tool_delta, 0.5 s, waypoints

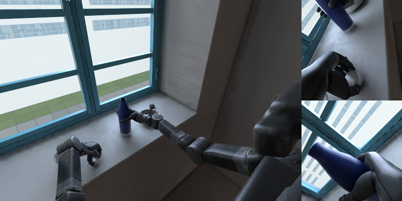R -168 589 759, -94 0 -35, -35 0 94, 85, tips 15 -5 124, 21 95 125, 4 97 125, -12 96 122, -28 98 105. L -270 704 542, 0 100 0, -27 0 -96, 35, tips 15 -21 125, 21 -70 126, 4 -70 126, -12 -71 122, -28 -70 109. Camera 726, 1 53 85, 100 -2 0

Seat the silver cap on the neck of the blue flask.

R500500500500500500492t500503500i500500500m500498500r500500500l500498501 L500502499500500500482t501483497i500509498m500505499r500508500l500504500
